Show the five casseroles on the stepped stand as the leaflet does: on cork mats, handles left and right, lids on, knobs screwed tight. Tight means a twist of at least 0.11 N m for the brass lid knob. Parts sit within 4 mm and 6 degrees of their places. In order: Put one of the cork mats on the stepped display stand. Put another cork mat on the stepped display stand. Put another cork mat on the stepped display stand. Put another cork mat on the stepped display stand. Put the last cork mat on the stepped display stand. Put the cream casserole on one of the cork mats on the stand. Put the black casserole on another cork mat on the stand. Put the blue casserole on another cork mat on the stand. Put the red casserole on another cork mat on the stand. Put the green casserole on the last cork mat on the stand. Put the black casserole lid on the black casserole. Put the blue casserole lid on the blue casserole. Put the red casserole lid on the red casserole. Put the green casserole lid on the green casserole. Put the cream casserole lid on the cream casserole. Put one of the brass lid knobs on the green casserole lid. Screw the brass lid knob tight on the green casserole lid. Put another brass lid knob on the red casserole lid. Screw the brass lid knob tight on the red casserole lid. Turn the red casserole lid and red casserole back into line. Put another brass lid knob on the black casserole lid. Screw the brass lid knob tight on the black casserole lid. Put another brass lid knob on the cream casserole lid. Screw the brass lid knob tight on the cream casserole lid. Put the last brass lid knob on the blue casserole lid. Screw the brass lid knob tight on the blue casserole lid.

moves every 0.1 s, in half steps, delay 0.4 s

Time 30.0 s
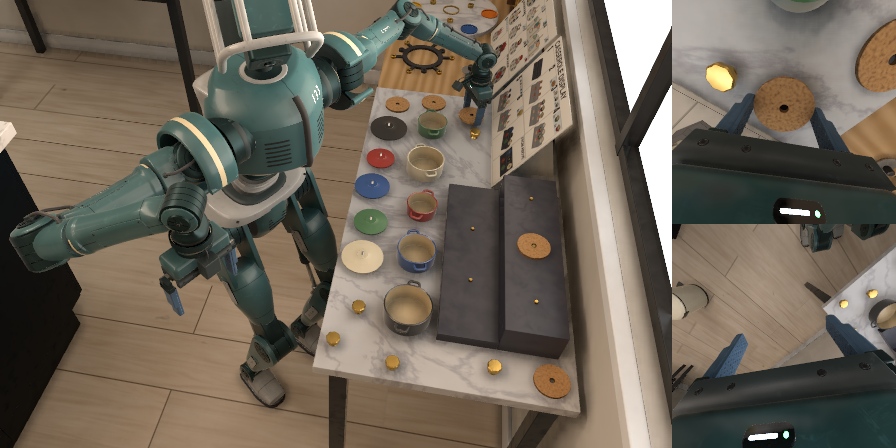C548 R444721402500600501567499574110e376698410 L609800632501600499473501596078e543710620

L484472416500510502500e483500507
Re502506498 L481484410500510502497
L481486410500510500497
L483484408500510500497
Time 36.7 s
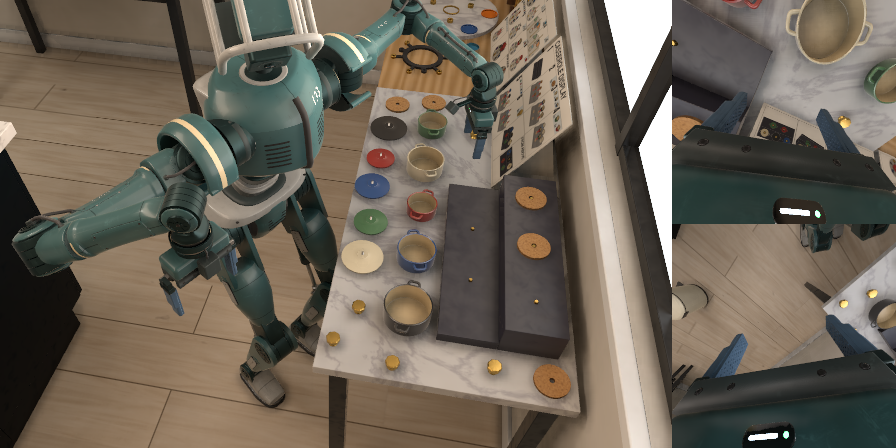C548 R444721402500600501567499574110e377700409 L594771564501600499490501599098e545707619

L492506592500488500500
L495506590500488500500
L495506588502490500500
L493506588500490500500
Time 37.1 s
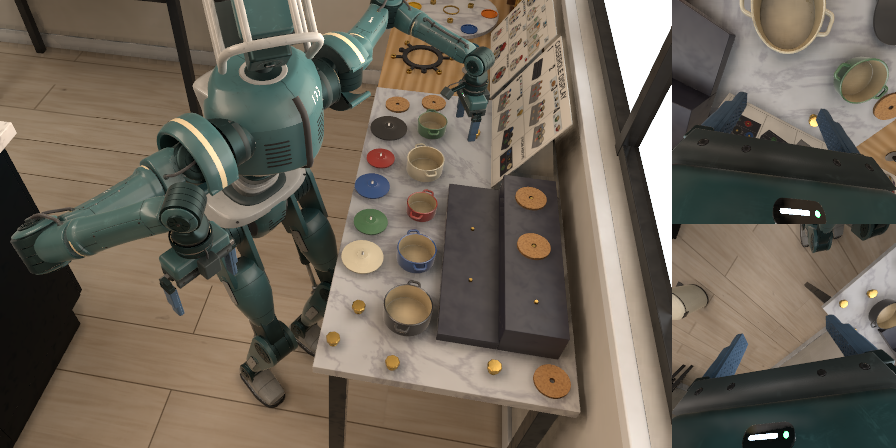C548 R444721402500600501567499574110e377699410 L592773584501600500481501598098e532706626

L489506587500488500500e466506506
Re498496502 L485508587502488500500e469508505
L485510589502490500500e473504504
Re498496502 L483514586500490500500e475502502
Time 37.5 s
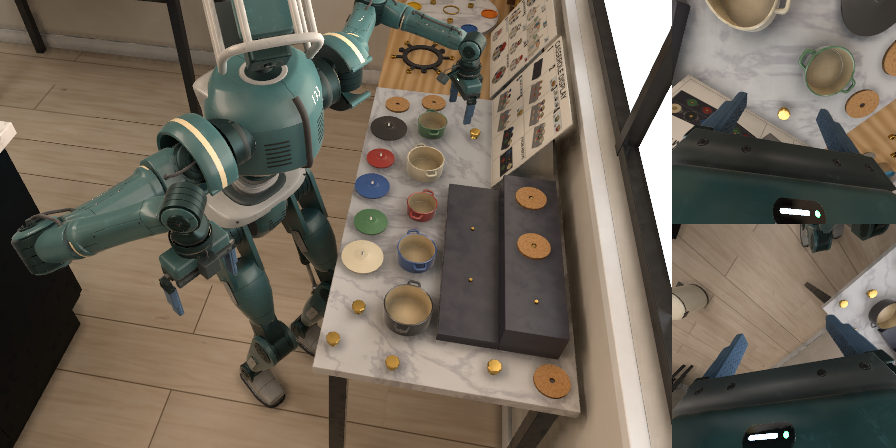C548 R444721402500600501567499574110e377699409 L591774604501600500473501596098e521707629

L482516584500490500500e479504503
Re502504498 L482518584500492500500e484506501
L482520584500494500500e490508500
L482528582502494500500e496512499
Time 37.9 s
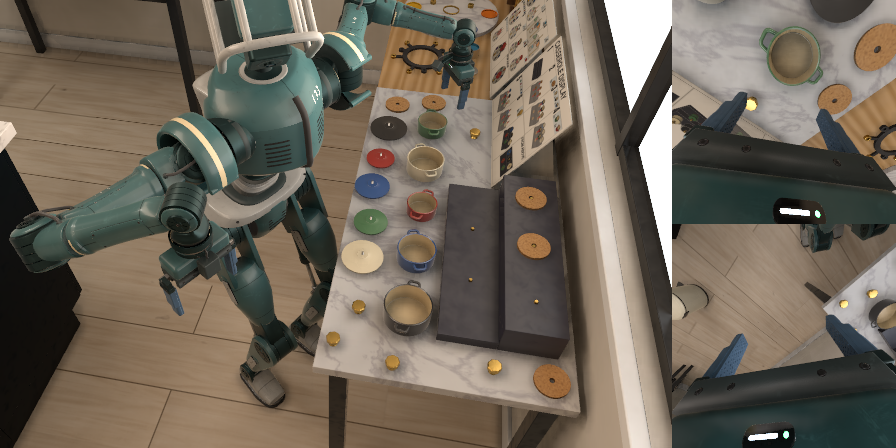C548 R444721402500600501567499574110e376698410 L588776623501600500465501594098e514708630

L481536574502494500500
L489548553
L494556534500496500500
L500552514
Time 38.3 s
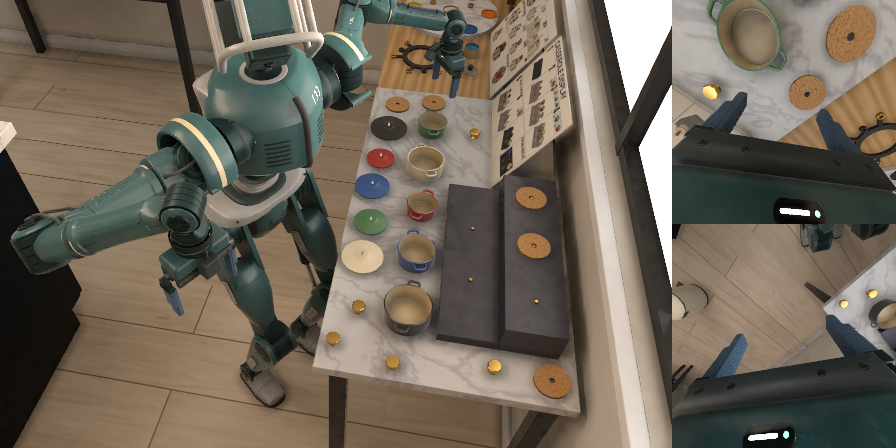C548 R444721402500600501567499574110e377699410 L584780642501600499459501591098e511709630

L502542502502500498500
L500526500
L500514502
hold
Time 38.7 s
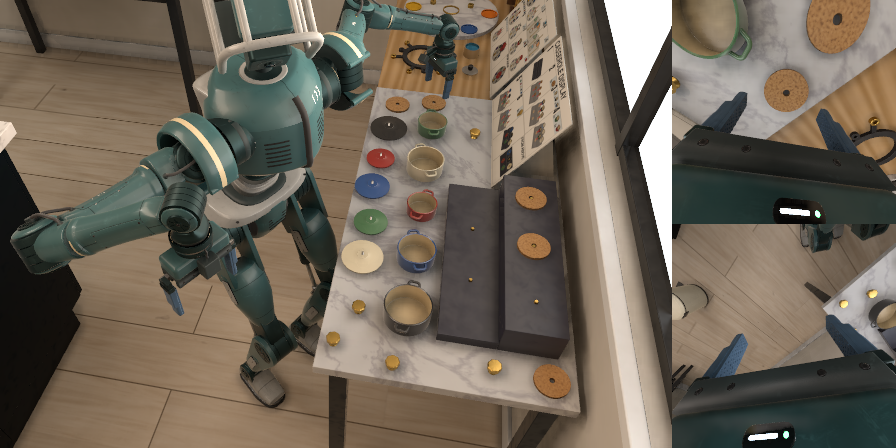C548 R444721402500600501567499574110e377699410 L582791652500600499456501590098e513714630

hold
hold
L500508500
L500520500
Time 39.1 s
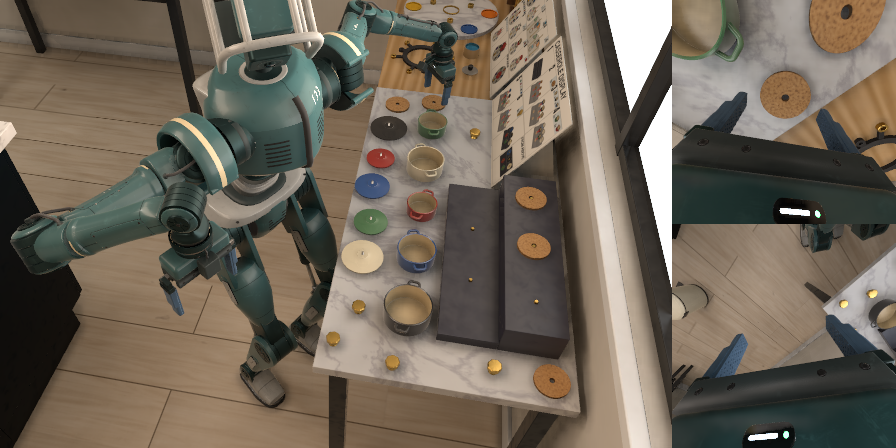C548 R444721402500600501567499574110e377699410 L582797652501600500457500590098e514716629

L502528500
L500532502
L499528504
L497524504
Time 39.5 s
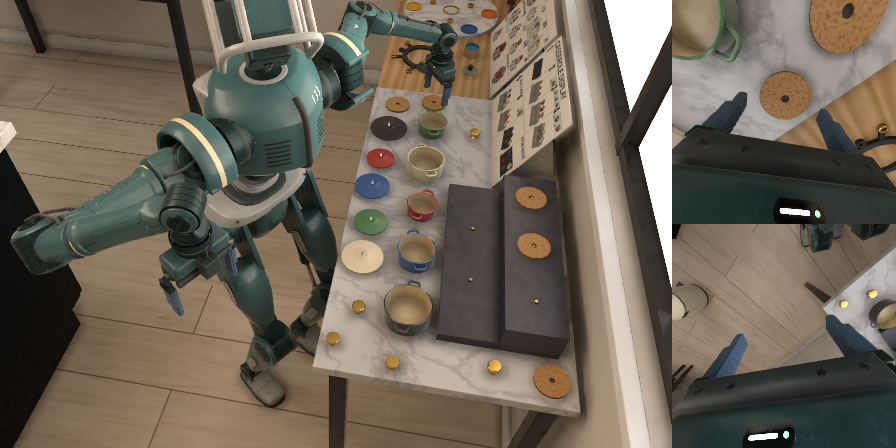C548 R444721402500600501567499574110e377699410 L582798652501600500456500590098e514716629

L498516502
L500510502
hold
L500506502
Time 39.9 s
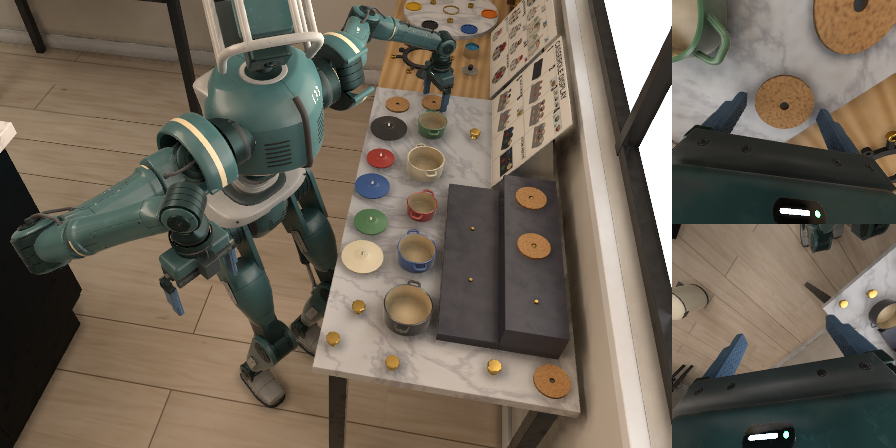C548 R444721402500600501567499574110e377699410 L582804653501600500457500590098e516719628

hold
hold
L500506502500500500497
hold
L500506502500500500497
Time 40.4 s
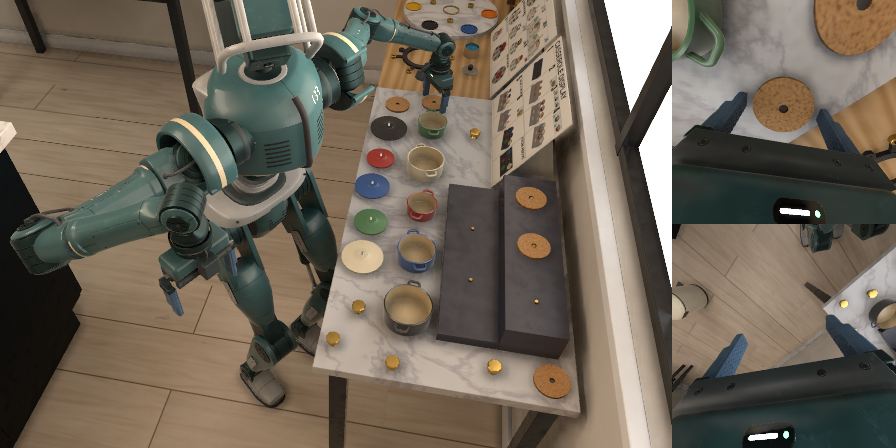C548 R444721402500600501567499574110e377699410 L581806653501600500457500590098e517720628

hold
L500506500500500500497
hold
L500506500500500500497
hold
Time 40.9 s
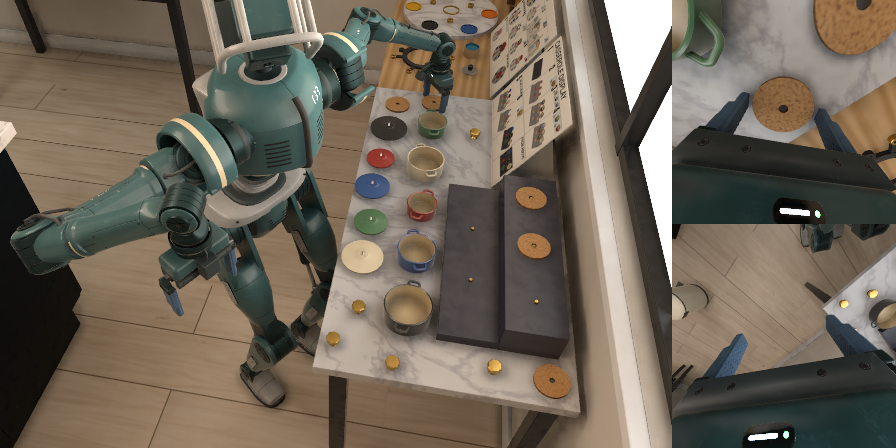C548 R444721402500600501567499574110e377699410 L581806653501600500457500590092e517721628

L500506500500500500497
hold
L500506500500500500497
hold
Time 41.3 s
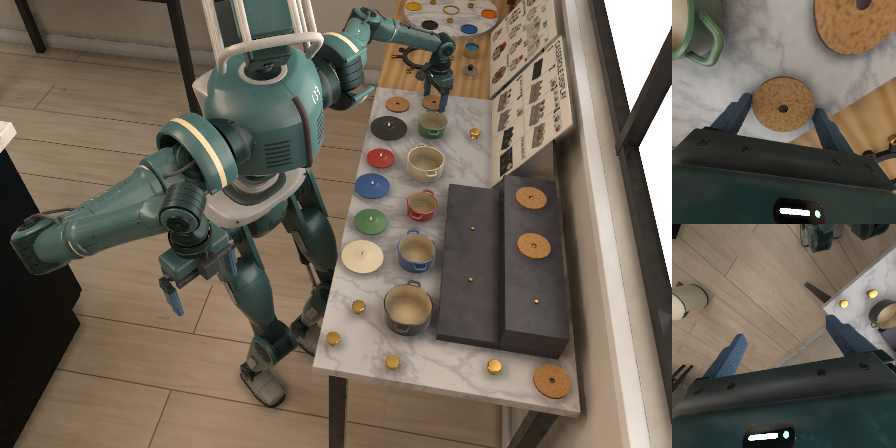C548 R443721402500600501567499574110e377699410 L581806653501600500457500590086e517721628

L500506502500500500497
hold
L500506502500500500497
L500506502500500500497
